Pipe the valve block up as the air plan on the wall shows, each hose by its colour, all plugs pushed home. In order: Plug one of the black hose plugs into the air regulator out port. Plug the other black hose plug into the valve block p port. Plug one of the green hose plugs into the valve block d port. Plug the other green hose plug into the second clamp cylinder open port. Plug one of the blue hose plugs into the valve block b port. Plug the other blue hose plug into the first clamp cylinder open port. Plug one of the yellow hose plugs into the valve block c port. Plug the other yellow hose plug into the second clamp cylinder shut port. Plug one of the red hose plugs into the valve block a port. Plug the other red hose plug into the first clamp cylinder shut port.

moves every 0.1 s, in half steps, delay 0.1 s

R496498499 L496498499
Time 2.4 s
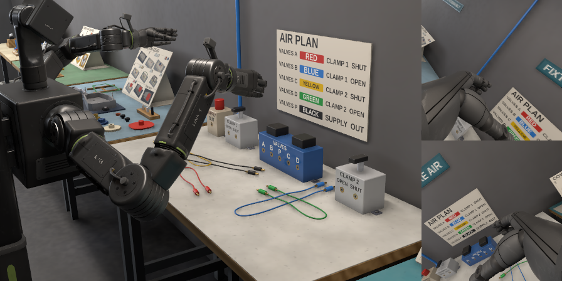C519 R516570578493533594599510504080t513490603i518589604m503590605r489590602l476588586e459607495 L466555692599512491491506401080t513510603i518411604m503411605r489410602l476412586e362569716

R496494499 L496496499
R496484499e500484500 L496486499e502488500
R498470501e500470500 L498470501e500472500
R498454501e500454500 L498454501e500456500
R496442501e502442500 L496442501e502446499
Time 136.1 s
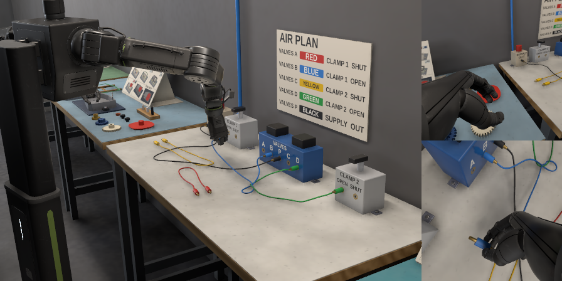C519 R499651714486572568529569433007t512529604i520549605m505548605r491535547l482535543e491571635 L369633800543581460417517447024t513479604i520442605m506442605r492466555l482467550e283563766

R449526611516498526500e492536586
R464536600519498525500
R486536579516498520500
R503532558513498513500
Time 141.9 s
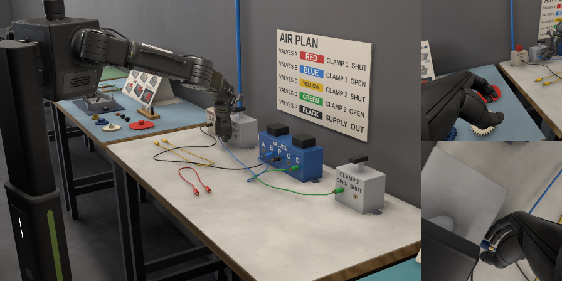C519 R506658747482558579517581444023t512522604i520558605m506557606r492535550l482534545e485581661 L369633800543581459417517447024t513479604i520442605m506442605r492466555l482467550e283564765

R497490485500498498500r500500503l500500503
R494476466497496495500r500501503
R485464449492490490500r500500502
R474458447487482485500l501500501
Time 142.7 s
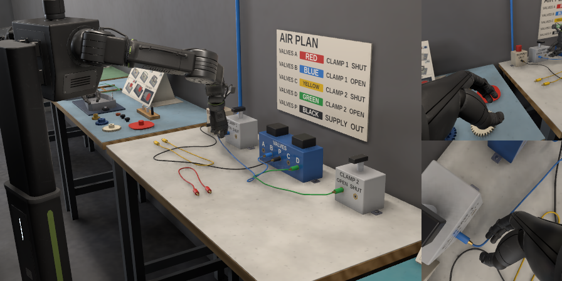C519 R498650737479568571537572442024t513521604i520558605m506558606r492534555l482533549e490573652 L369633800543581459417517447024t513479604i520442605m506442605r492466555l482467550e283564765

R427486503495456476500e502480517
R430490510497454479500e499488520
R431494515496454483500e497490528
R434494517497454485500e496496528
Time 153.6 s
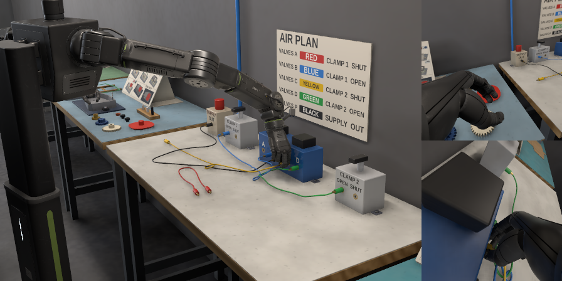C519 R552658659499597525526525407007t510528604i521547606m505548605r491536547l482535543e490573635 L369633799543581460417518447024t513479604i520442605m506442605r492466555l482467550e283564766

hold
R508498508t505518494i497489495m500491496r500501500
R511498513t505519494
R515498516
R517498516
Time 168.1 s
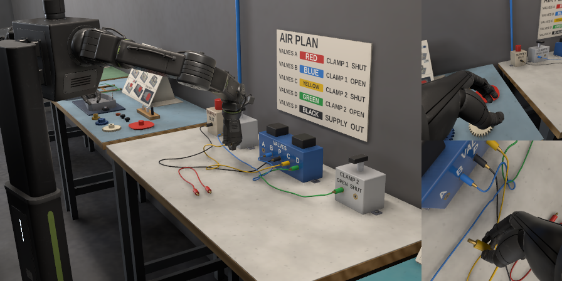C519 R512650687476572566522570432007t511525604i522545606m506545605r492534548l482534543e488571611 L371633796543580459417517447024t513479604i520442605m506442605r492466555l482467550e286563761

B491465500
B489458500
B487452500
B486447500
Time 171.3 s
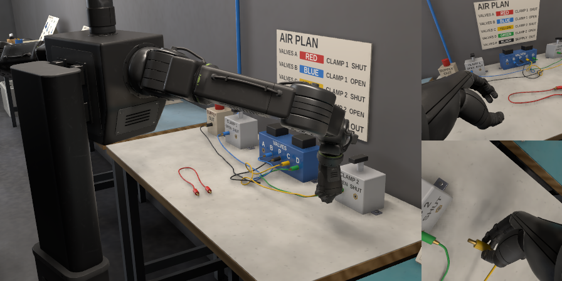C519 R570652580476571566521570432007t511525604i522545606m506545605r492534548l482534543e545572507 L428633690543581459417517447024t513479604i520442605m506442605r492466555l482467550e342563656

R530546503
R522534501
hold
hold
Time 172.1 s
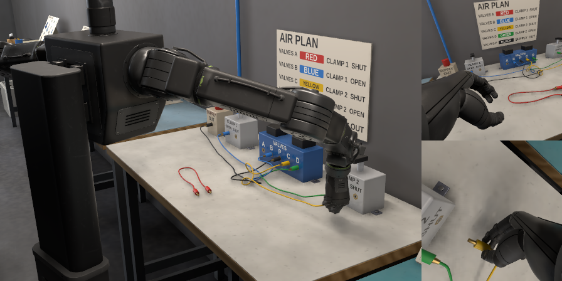C519 R575658581477571566521570432007t511525604i522545606m506545605r492534548l482534543e546575511 L428633689543581459417517447024t513479604i520442605m506442605r492466555l482467550e342563656

R538502515495506511500
R547502519495506513500
R544502521496504509500
R537500517
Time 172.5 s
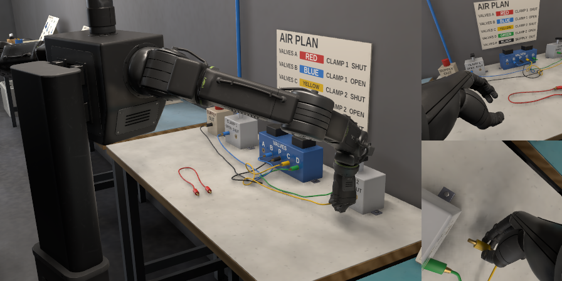C519 R581659584474571565514569429007t511525604i522545606m506545605r492534548l482534543e547578519 L428633690543581459417517447024t513479604i520442605m506442605r492466555l482467550e342563656

R532498514
R524498512
R522498511
R518498510
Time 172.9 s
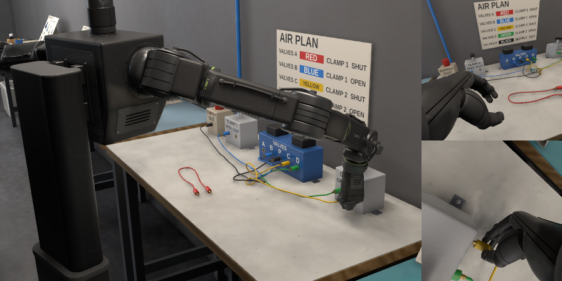C519 R586659586474572565513569429007t511525604i522545606m506545605r492534548l482534543e547579524 L428633689543581460417517447024t513479604i520442605m506442605r492466555l482467550e342563655

R519498508
R517496508
R516496510
R514496510
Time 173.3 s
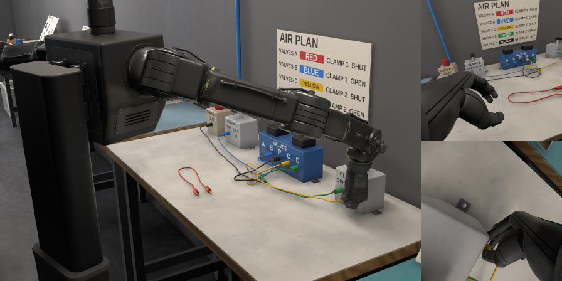C519 R589659587474572564513569429007t511526604i522545606m506546605r492534548l482534543e547580528 L428633689543581460417518447024t513479604i520442605m506442605r492466555l482467550e342563656

hold
hold
hold
hold
R508496508t505519494i496489496m499492496r500501500l500501499
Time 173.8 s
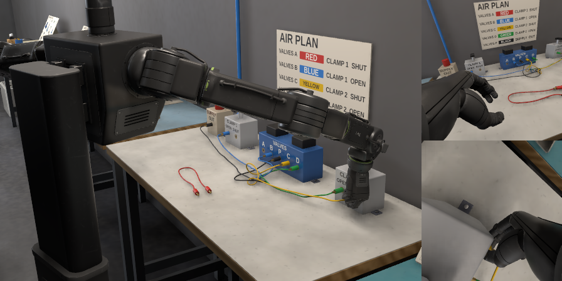C519 R589659588474572564513569428007t510526604i521545606m506546605r492534548l482534543e547580529 L428633689543581460417517447024t513479604i520442605m506442605r492466555l482467550e342563656

R512496511m499491496
R516496512i496488495
R518496512m499490495r500501499
hold
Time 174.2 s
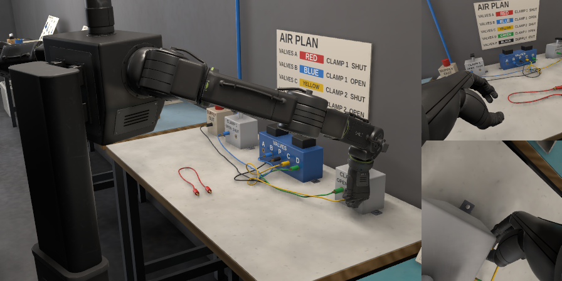C519 R590659588473572564513569428006t509528604i520547607m505547606r492536547l482535543e547581531 L428633689543581460417518447024t513479604i520442605m506442605r492466555l482467550e342563656

hold
R508498508
hold
hold
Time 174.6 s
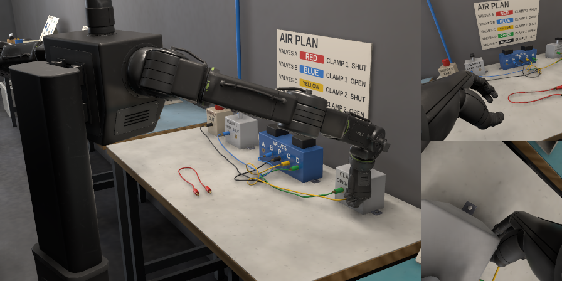C519 R591659589473572564513569428006t509528604i520547607m504547606r492536547l482535542e547581532 L428633689543581460417518447024t513479604i520442605m506442605r492466555l482467550e342563656

hold
R505498503
R500498500
R497500497
R493500494
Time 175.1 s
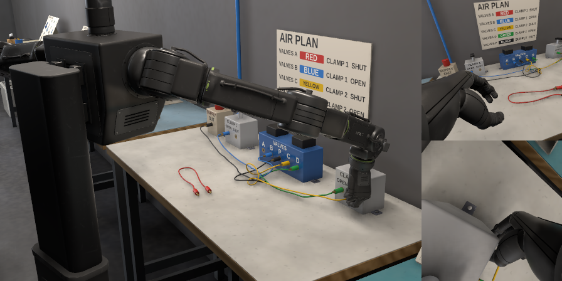C519 R590659589474572564513569429006t509528604i520547607m504547606r492536547l482535542e547580531 L428633689543581459417517447024t513479604i520442605m506442605r492466555l482467550e342563656

R493500494
hold
Rt504516495i498488496m501492496
Rt504515495i498489496
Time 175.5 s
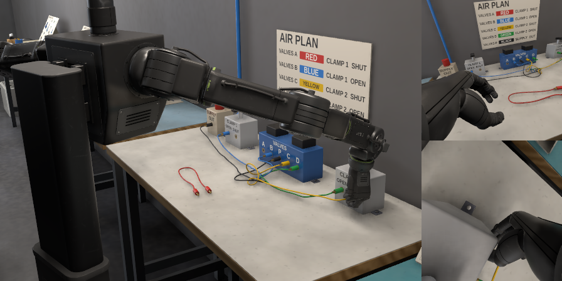C519 R590659588474572565513569429007t510527604i520546606m505546606r492536547l482535542e547580529 L428633690543581459417517447024t513479604i520442605m506442605r492466555l482467550e342563656

R497500497t504517495i497488496
Rt503515495i497489496
Rt503514496i497491497m499494497r500500501l500500501 L514504483499504506500
Rt502506498i499500499m499501499r500499503l501499503 L543512457494514517500
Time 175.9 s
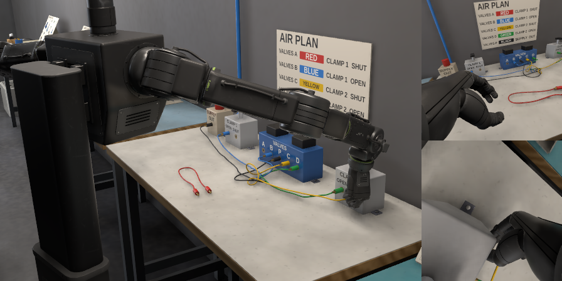C519 R590659588474572565513569429007t511526605i521546607m506546605r492536547l481535543e547580529 L429633689542581459417517447024t513479604i520442605m506442605r492466555l482467550e342563656

R496490489500498500500t502498500i499508499m500509500r500498507l501498506 L569522432492520525500
R493474470500494500500t501495500i501511499m500511500r500499504l501497505 L588528416489524528500
R484458453499486496500t501494500i501512499m500509500l500499504e506464438 L594530407492522527500
R472452446499478494500t500496500i499506500r500500502e502458422 L597530402494518523500
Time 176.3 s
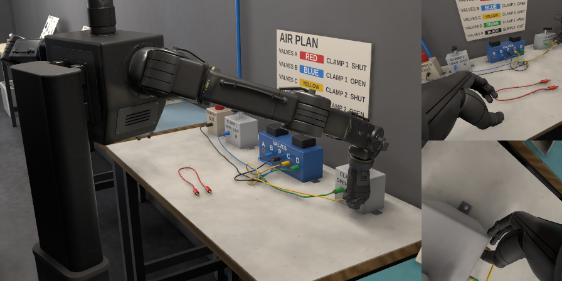C519 R589656585473572564516569429022t513522605i521557606m506557605r492534552l482532549e547578524 L441638677524583450410501457024t513479604i520442605m506442605r492466555l482467550e352560667

R455454446500468492500t500499500i499501500e497456417 L596530399500514518500e594510565
R442458451502462490500i499499500l500500501 L595530401503512515500e601522561
R432464459503458488500r500500502 L593532401505510512500e603532553
R424468464503456488500 L593534403510510511500e600556540
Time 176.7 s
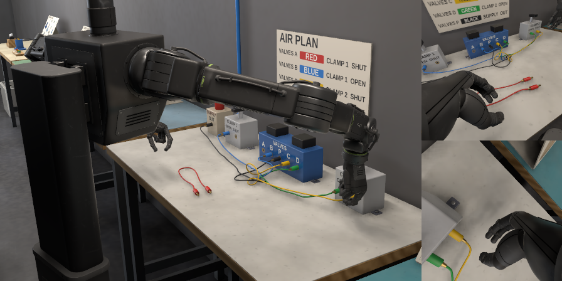C519 R580649577466574558534567434024t513521605i520558606m506558605r492534555l482533550e546571510 L456644660510586449407491465024t513479604i520442605m506442605r492466555l482467550e368563677

R420470467505454489500 L588536406519506508500e594572526
R419470469507454489500 L582538413528504504500e587584514
R417470470507454489500 L573538425537500500500e583588503
R416472472506454491500 L563536435544498498500e579588494
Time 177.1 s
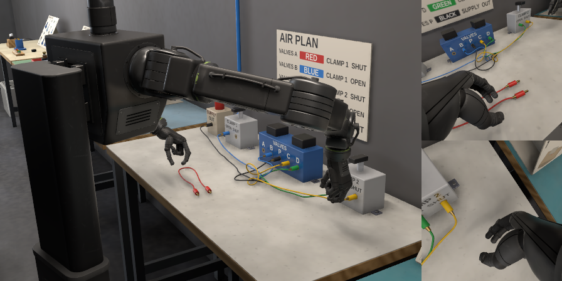C519 R567644571457575550554565447024t513521605i520558606m506558605r492534556l482533550e543566498 L470651645504592461406490468024t513479604i520442605m506442605r492466555l482467550e384575681

R416472474508454492500 L554534445548498497500
R418474474510454492500 L546532451550498495500
R418474474510454492500 L533526463542498497500
R418474474512456493500 L518516477527498498500
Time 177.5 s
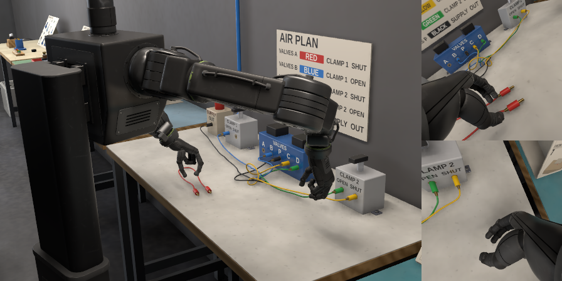C519 R554640567450576541569564467024t513521605i520558606m506558605r492534556l482533550e538563489 L479656637506599485406500466024t513479604i520442605m506442605r492466555l482467550e396588678

R415474476512456493500
R415474476512456495500
R415474476512454495500
R417474476513454497500 L498500501
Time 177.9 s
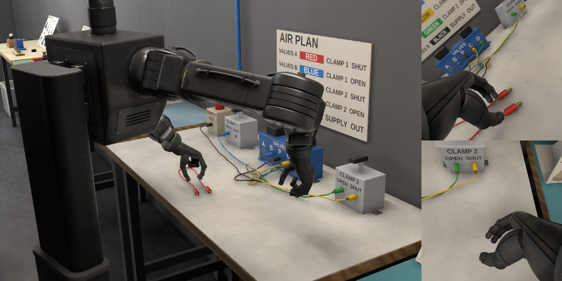C519 R540636562444576532578562490024t513521605i520558606m506558605r492534556l482533550e532560481 L480657636506599491406503466024t513479604i520442605m506442605r492466555l482467550e398591677

R433478480511462498500
R456486488
R479494495504490501500
R492498498
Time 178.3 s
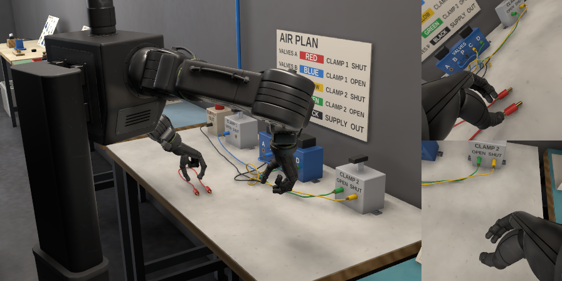C519 R531633560440575526579561506024t513521605i520558606m506558605r492534556l482533550e528557477 L480657636506599491406503466024t513479604i520442605m506442605r492466555l482467550e398591677

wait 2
R498498500
hold
L496500501
R496498501 L495500503
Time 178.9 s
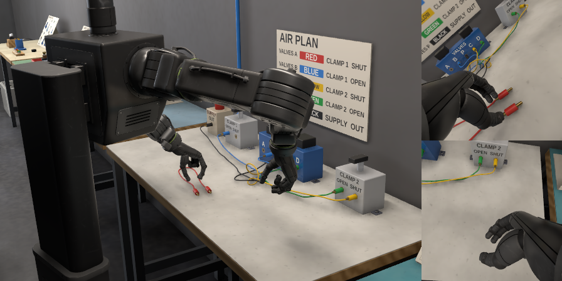C519 R531633560439575526579562506024t513521605i520558606m506558605r492534556l482533550e528557477 L480657636506599491406502466024t513479604i520442605m506442605r492466555l482467550e398591677

hold
hold
R498498500
R498498500
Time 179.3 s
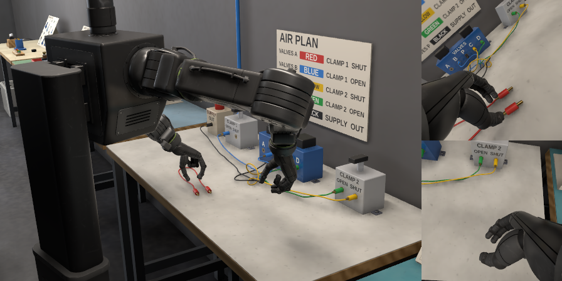C519 R531633560439575526579562506024t513521605i520558606m506558605r492534556l482533550e528557477 L479658637506599491406502466024t513479604i520442605m506442605r492466555l482467550e398590677

hold
L499502498
L501520494500502500500
L504540491500504498500
L504548491
L502544492500504500500
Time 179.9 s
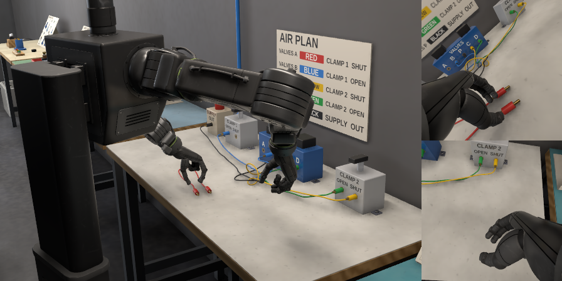C519 R531633560439575526579562506024t513521605i520558606m506558605r492534556l482533550e528557477 L480663636506599491405503467024t513479604i520442605m506442605r492466555l482467550e399593676

L499534496500502500500
L499524498
L498514500
hold
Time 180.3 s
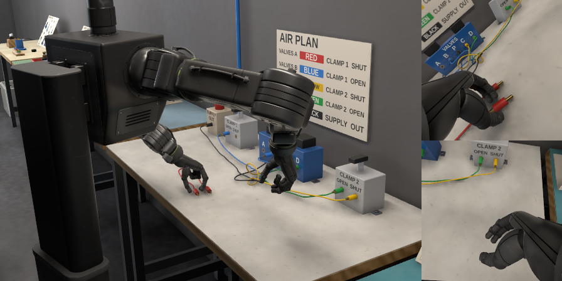C519 R531633560439575526579562506024t513521605i520558606m506558605r492534556l482533550e528557477 L480667635506599491405503468024t513479604i520442605m506442605r492466555l482467550e400596675

hold
hold
Lt500496500i500504500m500505500
hold
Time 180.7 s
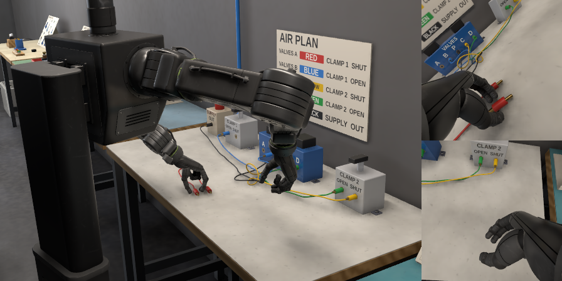C519 R531633560439575526579562506024t513521605i520558606m506558605r492534556l482533550e528557477 L480668635506599491405503468023t513479604i520443605m506443605r492466555l482467550e400596674

Lt500496500i500504500
Lt500496500i500504500m500505500
Li500504500
Lt500496500i500504500m499505500
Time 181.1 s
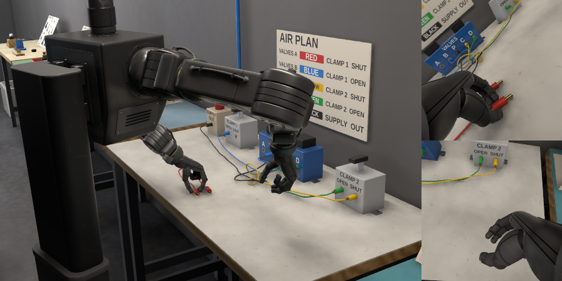C519 R531633560439575526579562506024t513521605i520558606m506558605r492534556l482533550e528557477 L480668635506599491405503468012t513474604i520448605m506449605r492466555l482467550e400596675

Lt499500500i500504500m499505500
Lt500499500i500501500m500501500
Lt501493498i500502499m500501499r500500499
Lt501487496i499504498m500503498r500500497l500500498
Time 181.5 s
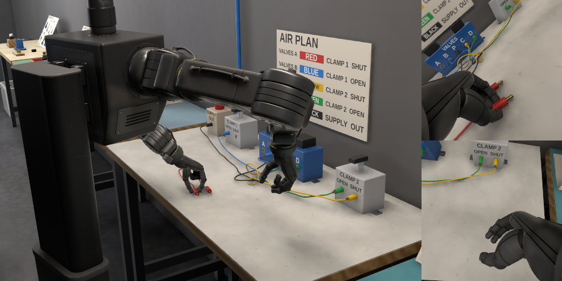C519 R531633560439575526578562506024t513521605i520558606m506558605r492534556l482533550e528557477 L480668635506599491405503468010t513474605i520450605m505451605r492466555l482467550e400596675

Lt502485495i499505498m500505498l501500498
Li499506498m500506498r500500498
L498492500496498501500i499507498r500500498l501500498e505490505
L498478500489494504500r500500498e504480511
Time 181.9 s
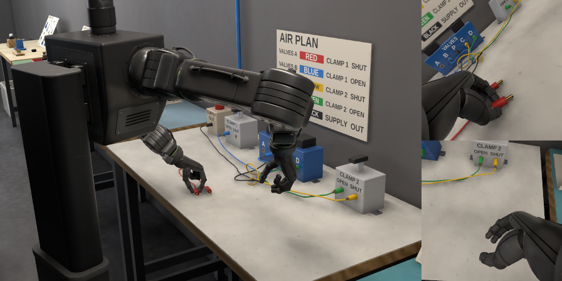C519 R531633560439575526579562506024t513521605i520558606m506558605r492534556l482533550e528557477 L480668635506599491405502468008t513471604i520450605m506451605r492466552l483467547e400596675

L499468504480488508500t501490497m499505498r500500498l500500498
L501468506471482510500t501492498i499505498m499504498r500500498l500500498
L503474507464480512500r500500498
L502480509460476511500r500500498l500500498
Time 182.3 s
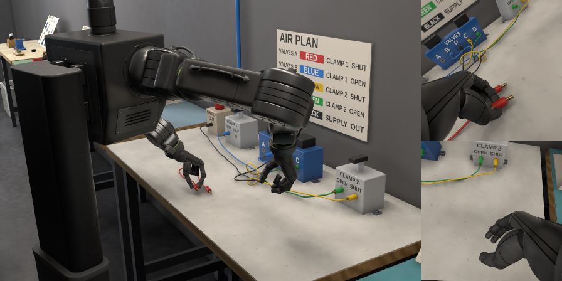C519 R531633560439575526578562506024t513521605i520558606m506558605r492534556l482533550e528557477 L480663636502597477408493460008t513472604i520450605m505451605r492466550l482467545e400591677

L502484511460474511500
L500484510459472509500
L500486510459472507500r499499499l500499499
L500484510462470505500
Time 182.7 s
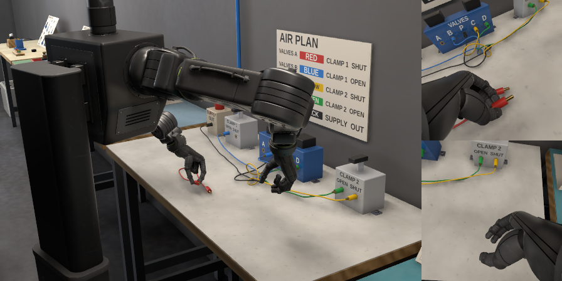C519 R531633560439575526578562506024t513521605i520558606m506558605r492534556l482533550e528557477 L481660637502589455416477450008t513472604i520450605m505451605r492466548l482466543e398588678

L500484510464468506500
L500484510466464504500
L501484513470460503500r500499499l500499500
L499484512474458504500e482498500
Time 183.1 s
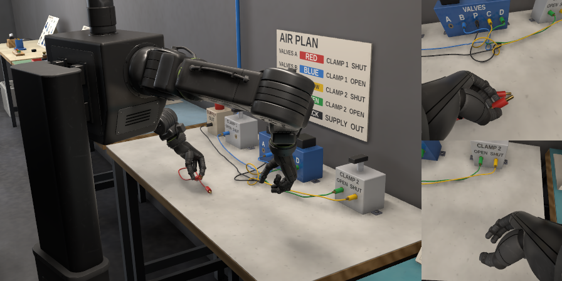C519 R531633560439575526578562506024t513521605i520558606m506558605r492534556l482533550e528557477 L482657638510579439428464441008t513472604i520450605m505451605r491465547l482465543e395588678

L501482513479456503500
L501482515482454506500
L502482517488454507500
L502482517490452508500
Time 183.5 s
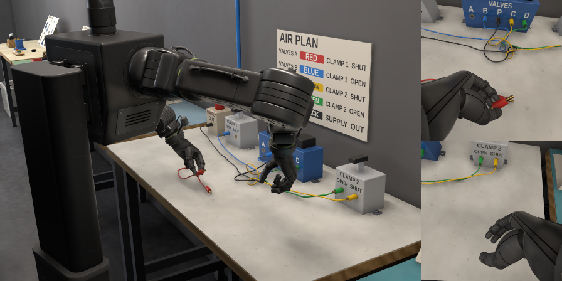C519 R531633560439575526579562506024t513521605i520558606m506558605r492534556l482533550e528557477 L482654640524572435447454429008t513472604i520450605m505451605r491464547l482465543e392588678

L502484517492452508500
L502484517493452511500
L504486519493452511500
L503488521491452510500e511506498
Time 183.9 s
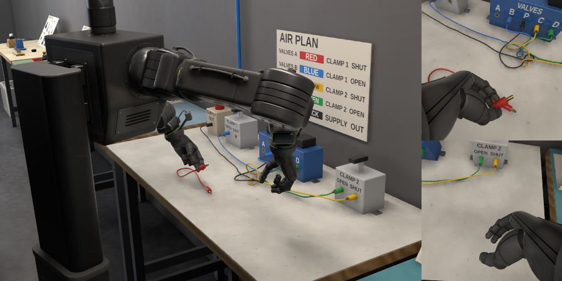C519 R531633560439575526579562506024t513521605i520558606m506558605r492534556l482533550e528557477 L484652644538571441471448419008t513472604i520450605m505451605r491464547l482465543e392590677

L503490521492450508500
L505492524492450508500
L505494524493452513500
L504496526492456517500
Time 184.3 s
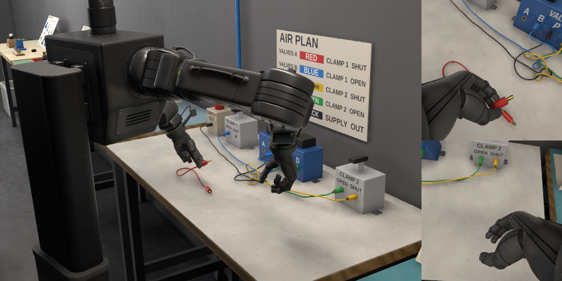C519 R531633560439575526579562506024t513521605i520558606m506558605r492534556l482533550e528557477 L485650648549571450498443418008t513472604i520450605m505451605r491464547l482465543e394591676

L506496526489458520500
L506496528486462525500
L508496527481468528500e545488509
L510496527476474531500e552472516
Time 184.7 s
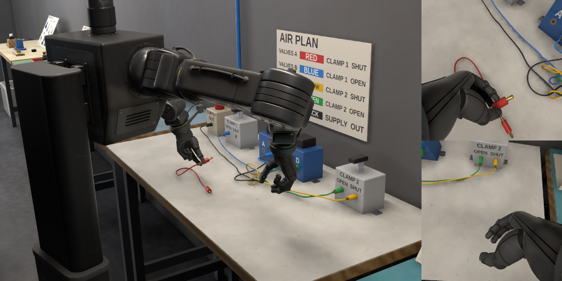C519 R531633560439575526579562506024t513521605i520558606m506558605r492534556l482533550e528557477 L486650653550574456524439425008t513472604i520450605m505451605r491464547l482465543e399592677

L514496528472478530500t502490497i498506498r500499500e555460521
L516496528469482526500t502489496m500504498e551460518
L521496525471488520500t502487496i498507498m500505498e546466513
L523496524476492513500e541474508
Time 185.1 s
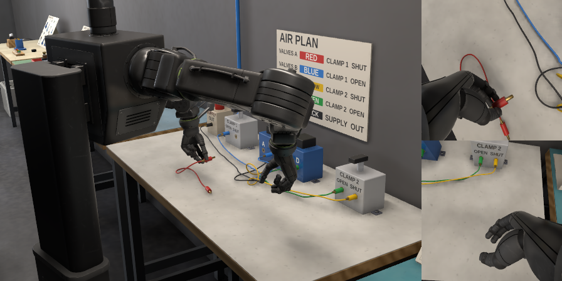C519 R531633560439575526579562506024t513521605i520558606m506558605r492534556l482533550e528557477 L489650657544574448542433439008t513471604i519450605m505451605r492464547l482465543e407586680

L522496520484496508500i499508497e534484504
Le522492501
Lt502490497i499507498
Lt501492497i499505498m500503498
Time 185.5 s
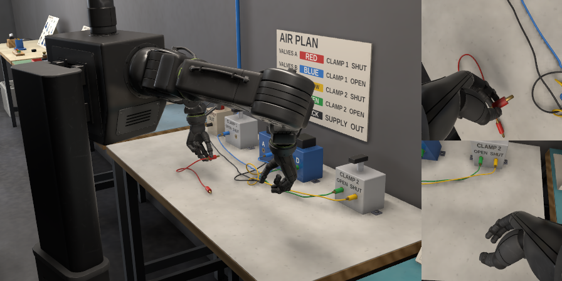C519 R531633560439575526579562506024t513521605i520558606m506558605r492534556l482533550e528557477 L492650659542571444545430445008t513471604i519450605m505451605r492464547l482465543e412584680

hold
Lm500503499
B501500500
B507501500
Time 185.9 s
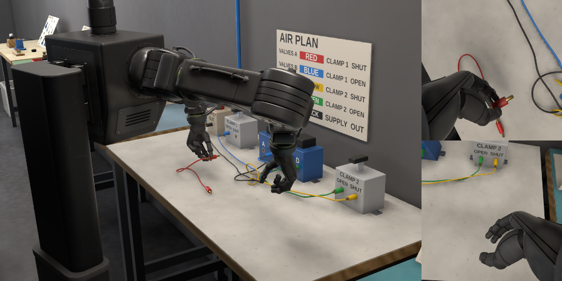C519 R531633560439575526579562506024t513521605i520558606m506558605r492534556l482533550e528557477 L492649659542571444545430445008t512472604i519450605m505451605r492464547l482465543e412584680

B519503499
B531504499
B540505498
B545506498
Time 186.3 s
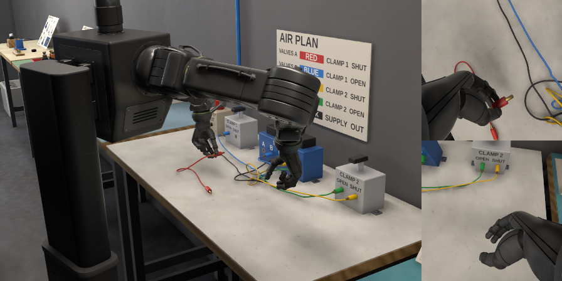C519 R538633568439575527579561506024t513521605i520558606m506558605r492534556l482533550e536557486 L500649668542571444545430444008t512472604i519450605m505451605r492464547l482465543e420584690

B545506498
B540506499
B531505499
B519503499
